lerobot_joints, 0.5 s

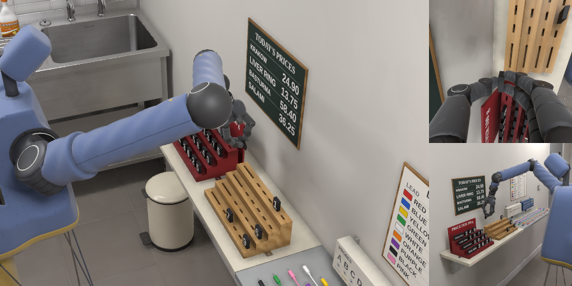R joints 127 35 -117 115 -70 4 -9, 783 -175 234, 36 -3 -93, -93 8 -36, 7, tips 0 -14 175, 15 16 178, -15 16 177. Torso joints 644. Base. Camera -110 -1680 1449, 38 72 -58, 89 -46 1
{"j1.pos": 127.0, "j2.pos": 35.2, "j3.pos": -117.5, "j4.pos": 114.8, "j5.pos": -70.3, "j6.pos": 3.8, "j7.pos": -8.6, "grip.pos": 5, "thumb_x.pos": 0.0, "thumb_y.pos": -13.7, "thumb_z.pos": 175.1, "index_x.pos": 15.2, "index_y.pos": 15.6, "index_z.pos": 177.6, "middle_x.pos": -15.2, "middle_y.pos": 16.0, "middle_z.pos": 177.3, "t1.pos": 644.4, "forward.pos": 0.0, "left.pos": 0.0, "turn_left.pos": 0.0}

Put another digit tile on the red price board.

{"j1.pos": 123.5, "j2.pos": 24.5, "j3.pos": -114.7, "j4.pos": 109.8, "j5.pos": -69.6, "j6.pos": 6.0, "j7.pos": -2.4, "grip.pos": 0, "thumb_x.pos": 0.0, "thumb_y.pos": -2.6, "thumb_z.pos": 169.9, "index_x.pos": 15.2, "index_y.pos": 4.0, "index_z.pos": 173.1, "middle_x.pos": -15.2, "middle_y.pos": 6.3, "middle_z.pos": 173.1, "t1.pos": 644.8, "forward.pos": 0.0, "left.pos": 0.0, "turn_left.pos": 0.0}
